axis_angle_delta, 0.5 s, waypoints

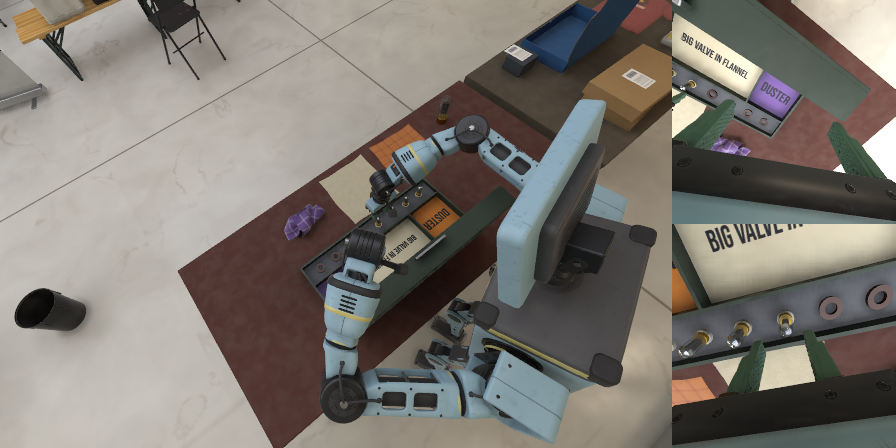R 526 -153 924, 0 0 -100, 34 94 0, 46. L 397 170 1201, 0 0 -100, 0 100 0, 110. Base. Camera 265 395 2036, 31 -34 -89, -84 -54 -9

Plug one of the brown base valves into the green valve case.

right position: -7.9 -5.9 3.4; rotation: 0.05 0.08 -1.00 3.6
left position: 0.0 0.0 0.0
base: 0.0 0.0 0.0
